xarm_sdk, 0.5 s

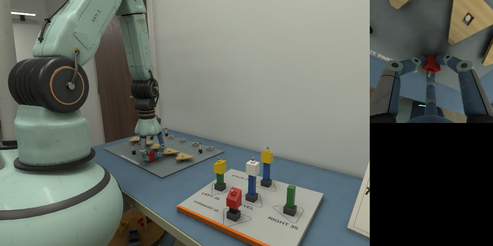R 313 113 26, 0 0 -100, 0 -100 0, 23, tips 0 -20 146, 17 8 147, -17 8 147. Base. Camera -153 -591 348, 66 72 -23, 73 -68 -4
arm.set_servo_cartesian([313.5, 113.3, 26.1, -180.0, 0.0, -0.2])
arm.set_gripper_position(136)
arm.move_thumb(0.0, -20.0, 146.3)
arm.move_index(17.3, 7.9, 147.3)
arm.move_middle(-17.2, 8.0, 146.8)
base.move(0.0, 0.0, 0.0)

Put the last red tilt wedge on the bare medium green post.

arm.set_servo_cartesian([314.7, 99.4, 54.2, -180.0, 0.0, 0.9])
arm.set_gripper_position(48)
arm.move_thumb(0.0, -18.3, 145.6)
arm.move_index(-0.4, 3.4, 138.7)
arm.move_middle(0.4, 5.1, 139.1)
